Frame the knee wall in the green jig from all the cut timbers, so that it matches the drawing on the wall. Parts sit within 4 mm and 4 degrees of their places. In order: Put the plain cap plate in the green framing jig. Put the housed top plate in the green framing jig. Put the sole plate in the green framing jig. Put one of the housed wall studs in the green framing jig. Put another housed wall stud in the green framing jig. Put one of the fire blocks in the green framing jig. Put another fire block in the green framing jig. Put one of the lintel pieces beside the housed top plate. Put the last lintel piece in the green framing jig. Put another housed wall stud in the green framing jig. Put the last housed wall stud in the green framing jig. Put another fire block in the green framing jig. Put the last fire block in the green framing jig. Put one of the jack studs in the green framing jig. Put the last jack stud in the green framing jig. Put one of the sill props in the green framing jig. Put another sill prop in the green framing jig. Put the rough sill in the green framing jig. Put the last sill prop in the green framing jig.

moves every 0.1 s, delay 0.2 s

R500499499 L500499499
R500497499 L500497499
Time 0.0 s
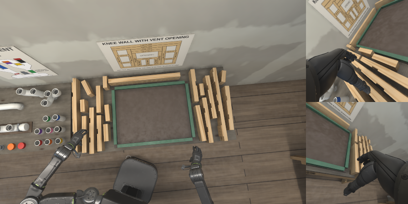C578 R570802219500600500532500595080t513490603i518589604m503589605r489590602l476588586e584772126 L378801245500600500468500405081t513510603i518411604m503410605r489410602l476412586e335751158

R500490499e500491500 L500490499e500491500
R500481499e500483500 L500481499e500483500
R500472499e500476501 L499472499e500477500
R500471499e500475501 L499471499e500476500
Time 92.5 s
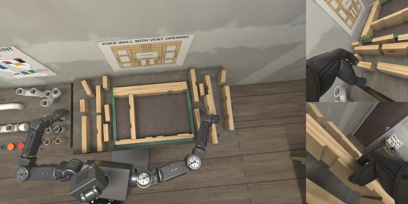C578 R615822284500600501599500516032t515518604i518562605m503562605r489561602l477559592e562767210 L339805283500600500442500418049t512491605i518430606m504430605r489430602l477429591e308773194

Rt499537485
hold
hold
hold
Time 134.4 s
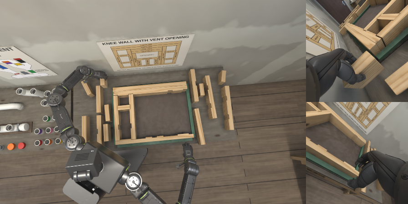C578 R556805226500600499503501600048t513509604i518570605m504570606r490570603l477571592e530758134 L394830366500600500400500496032t515483604i517438605m503439605r489440603l477441592e342767303

L500483499
hold
hold
hold
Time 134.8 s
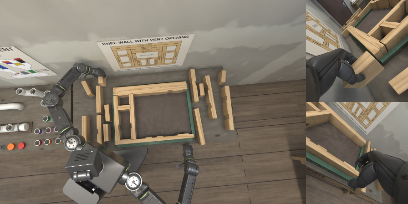C578 R556805226500600499503501600048t513509604i518570605m504570606r490570603l477571592e530758134 L394820366500600499400500496032t514483604i517438605m503439605r489440603l477441592e340763302

hold
B500496503
B499489507
B498481512
B498474517
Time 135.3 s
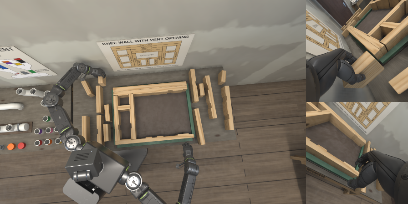C578 R556805226500600499502501600048t513509604i518570605m504570606r490570603l477571592e531758134 L394820366500600499400500496032t514483604i517438605m503439605r489440603l477441592e340763302

Lt498463484m500511496r501506498 B498467522
B497460526
B497454530
L501498498 B497449534
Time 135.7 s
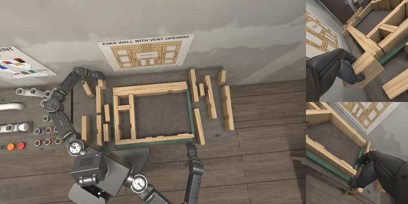C578 R563805226500600499497501600048t513509604i518570605m504570606r490570603l477571592e543758133 L395820358500600499400500491032t514483604i517438605m503439605r489440602l477441592e344763292

B497444537
B496439539
Li501521494r500505499 B496436541
B497434543
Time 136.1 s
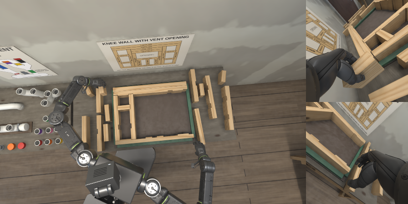C578 R578805229500600499487501599048t513509604i518570605m504570606r490570603l477571592e568758134 L397820343500600499402500481032t512483604i517439605m503439605r489440602l477441592e353763271

B497432545
Li499520494l501502499 B497431545
B497432545
B496433544
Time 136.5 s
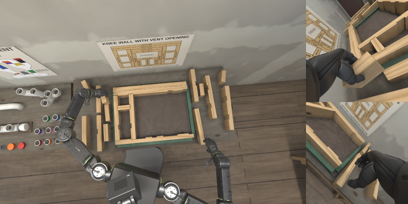C578 R600805235500600499472501596048t513509604i518570605m504570606r490570603l477571592e608758141 L404820321500600499406500466032t512484604i518439605m503439605r489439602l477440592e374763241

B496435543
B497437541
B497441538
B497446535
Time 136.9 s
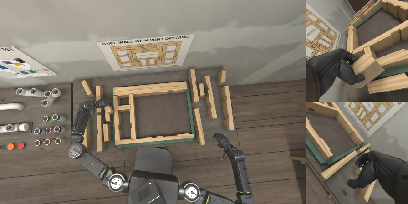C578 R619805244500600499460501592048t513509604i518570605m504570606r490570603l477571592e638758152 L413820302500600500411500454032t511484604i518439605m503439605r489439602l478440591e393763219

B497451532
B497457529
B497463525
B498470520
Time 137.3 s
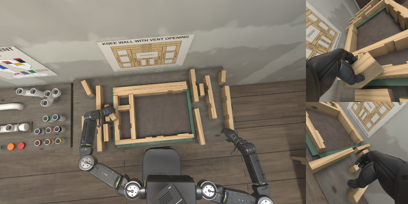C578 R633805252500600499450501587048t513509604i518570605m504570606r490570603l477571592e660758162 L422820289500600499416500445032t511484604i518439605m503439605r489439602l478440591e409763205

B498477515
B499484510
Lt502462484l500502500 B500492505
hold
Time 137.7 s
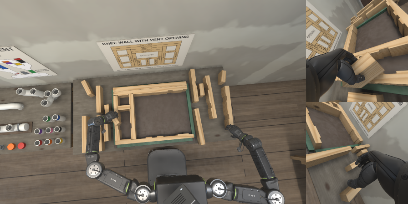C578 R639805257500600499446501584048t513509604i518570605m504570606r490570603l477571592e669758167 L426820282500600499420500441032t511484604i518439605m503439605r489439602l478440591e417763199

hold
hold
hold
hold
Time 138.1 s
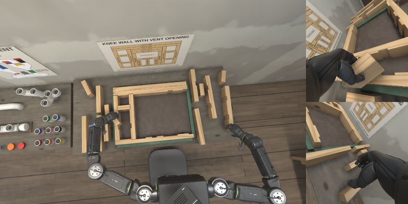C578 R639805258501600499445501584048t513509604i518570605m504570606r490570603l477571592e671758168 L427820281500600499420500440032t512483604i518439605m503439605r489439602l477440592e418763198

hold
hold
hold
L501499494500497500500
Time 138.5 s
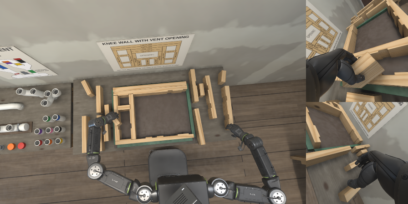C578 R639805258500600499445501584048t513509604i518570605m504570606r490570603l477571592e671758168 L427820281500600499420500440032t512483604i518439605m503439605r489439602l477440592e418763198

L504498488499494501500
L508497476498489501500
L511497467497484501500
L513498460496480501500
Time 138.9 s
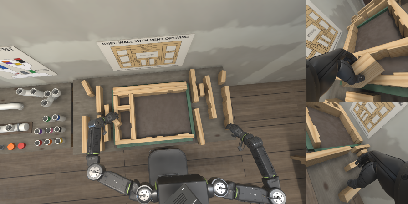C578 R639805258500600499445501584048t513509604i518570605m504570606r490570603l477571592e671758168 L427820279500600499423499436032t512483604i518439605m503439605r489439602l477440592e417762193

L514498458496479501500
L515498463495478501500
L514499471494478501500
L513500482494478500500
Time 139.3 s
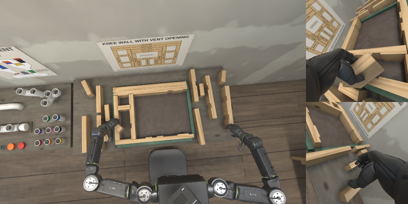C578 R639805258500600499445501584048t513509604i518570605m504570606r490570603l477571592e671758168 L432820265498600494440494420032t512483604i518439605m503439605r489439602l477440592e413762176

L512499491493479500500
L511499501492479499500
L510499509491479499500t503462484l499502500
L508499519491479499500
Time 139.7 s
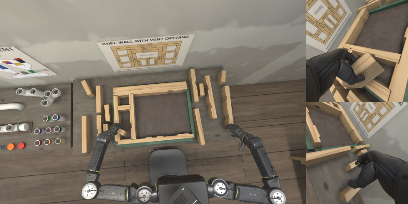C578 R639805258500600499445501584048t513509604i518570605m504570606r490570603l477571592e671758168 L436820259500599487460488409032t512483604i518439605m503439605r489439602l477440592e413762172

L507500525491479498500
L506500528491480498500l500503500
Re500500499 L506500527491482497500e508495537
L505500521493486498500e508495529
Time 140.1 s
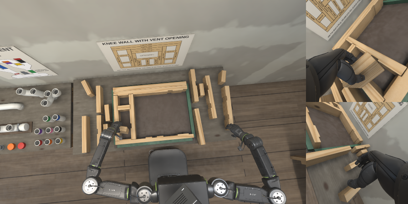C578 R639805258501600499445501584048t513509604i518570605m504570606r490570603l477571592e671758168 L439820266507597476487477404032t512483604i518439605m503439605r489439602l476440592e414761184

L503499514496490498500e506496520
L501499507498494499500
hold
hold
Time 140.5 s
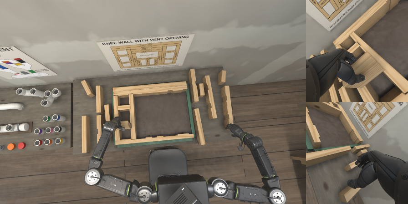C578 R639805258500600499445501584048t513509604i518570605m504570606r490570603l477571592e671758168 L441820273515594470501469405032t512483604i518439605m503439605r489439602l476440592e416760192

hold
L501502499l501503500
L501506500500501501500
L500509500
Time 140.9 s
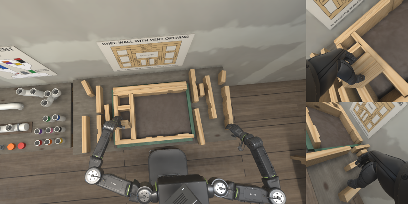C578 R639805258500600499445501584048t513509604i518570605m504570606r490570603l477571592e671758168 L441820273515594470503469405032t512483604i518439605m503439605r489439602l476440592e416760192

L499510500
L500510500500501500500
L500510500
L499507499
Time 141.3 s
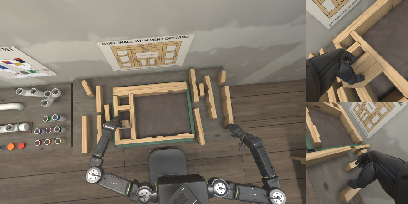C578 R639805258500600499445501584048t513509604i518570605m504570606r490570603l477571592e671758168 L441824274514594469502469405032t512483604i518439605m503439605r489439602l477440592e417761193

L497503499
L496501499
L496500498
L500501498500500503500
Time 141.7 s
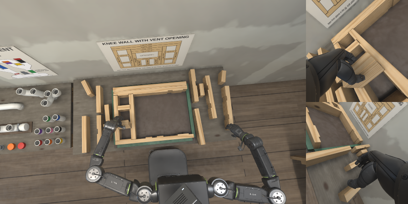C578 R639805258500600499445501584048t513509604i518570605m504570606r490570603l477571592e671758168 L440826274514594469502469405032t512483604i518439605m503439605r489439602l477440592e417762194

L503502499499500506500
L506503500499500508500
L506503501499500508500
L504502503500500506500
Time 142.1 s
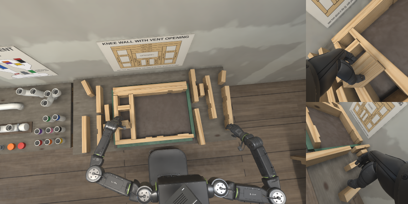C578 R639805258500600499445501584048t513509604i518570605m504570606r490570603l477571592e671758168 L440827274510594469503468405032t512483604i518439605m503439605r489439602l477440592e417762194

L502501504
L501500505
L500500504
L500500500506500501500
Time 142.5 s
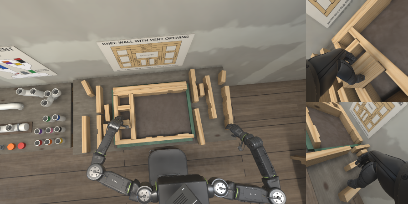C578 R639805258500600499445501584048t513509604i518570605m504570606r490570603l477571592e671758168 L441828275505595468505468405032t513484604i518439605m503439605r489440602l477440592e418761197

L501501494512500502500
L501501490517500502500
L501503488518500501500
L501504487518500501500
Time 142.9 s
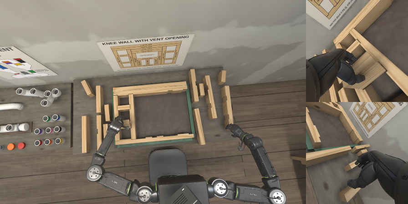C578 R640805258500600499445501584048t513509604i518570605m504570606r490570603l477571592e671758168 L442828274503597477506477403032t512484604i518440605m503440605r489440602l477440592e416762192

L501505488518501501500
L501503491513501501500
hold
hold
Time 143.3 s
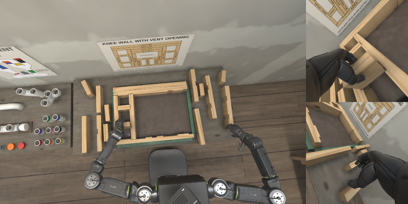C578 R639805258500600499445501584048t513509604i518570605m504570606r490570603l477571592e671758168 L442830271501600495505495400032t512484604i518440605m503440605r489440602l477441592e414763184

L500500500
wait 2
L500506499501500498500l502503499
L501513498501500497500
L502519497
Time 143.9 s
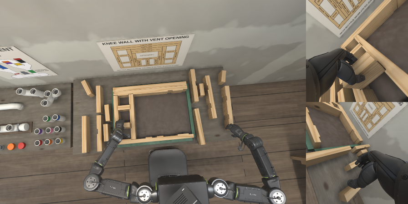C578 R639805258500600499445501584048t513509604i518570605m504570606r490570603l477571592e671758168 L442830270501600498505498400032t512484604i518440605m503440605r489440602l477441592e414764182

L502523497l500501500
L502525498
L501525499
L501525500
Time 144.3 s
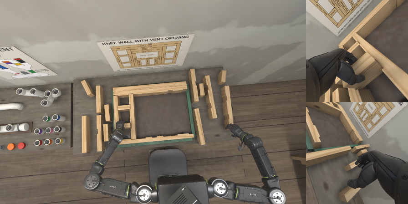C578 R639805258500600499445501584048t513509604i518570605m504570606r490570603l477571592e671758168 L443837270504600498505498400032t512484604i518440605m503440605r489440602l478441591e414765183

L501524501501500500500e503504513
L501519500
L500512500
L500508500
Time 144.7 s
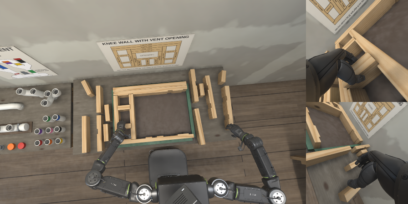C578 R639805258500600499445501584048t513509604i518570605m504570606r490570603l477571592e671758168 L443846269503600499505499400032t512484604i518440605m503440605r489440602l478441592e415767186

L500505500
L500503499
hold
hold
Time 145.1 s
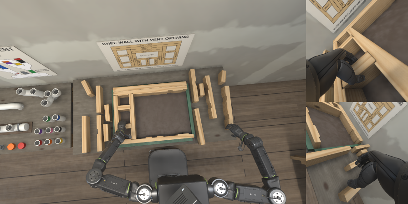C578 R639805258500600499445501584048t513509604i518570605m504570606r490570603l477571592e671758168 L443849269503600499505499400032t512484604i518440605m503440605r489440602l478441592e415767187

hold
Lt500479495i500510498m501505499r500502500
Lt500501500i500501500m500501500r500501500l500500501
Li500499500m500499500r500499500l500499500
Lt500501500i500498500m500498500r500498500l500498500
Lt500501500i500498500m500498500r500497500l500497499
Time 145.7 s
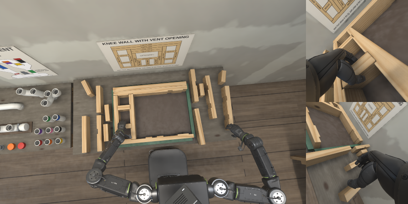C578 R640805258500600499445501584048t513509604i518570605m504570606r490570603l477571592e671758168 L443849270503600499505499400036t512487605i518439605m503439605r489440602l478440592e415768187

Li500497500m500497500r500497500l500496500
Lt500507499i500492500m500492500r500492500l500493500
Lt500506499m500492500l499491500
Lt501503500i500496500m500496500
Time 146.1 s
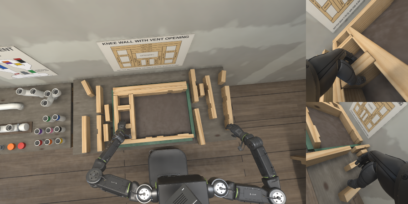C578 R639805258500600499445501584048t513509604i518570605m504570606r490570603l477571592e671758168 L443849269504600499505499400042t512489604i518434605m503435605r489435602l478435592e415768187

Lt501499500
hold
L499498499
L499495499
L499491499
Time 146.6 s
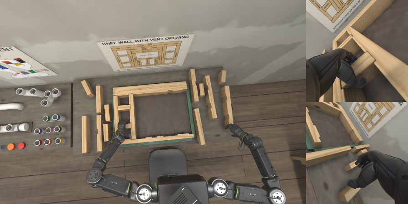C578 R639805258500600499445501584048t513509604i518570605m504570606r490570603l477571592e671758168 L443849269504600499505499400049t513492604i518430605m503431605r489430602l477429591e415768187

L500486499
L500482499
L500473499
L500463499500500501500
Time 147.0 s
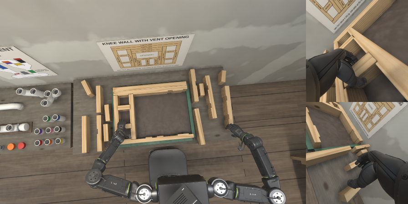C578 R639805258500600499445501584048t513509604i518570605m504570606r490570603l477571592e671758168 L443846269504600499505499400049t513492604i518430605m503431605r489430602l477429591e415766185

L496459498500497502500
L490462497500494502500
L480473495500489502500
L471485493500484501500
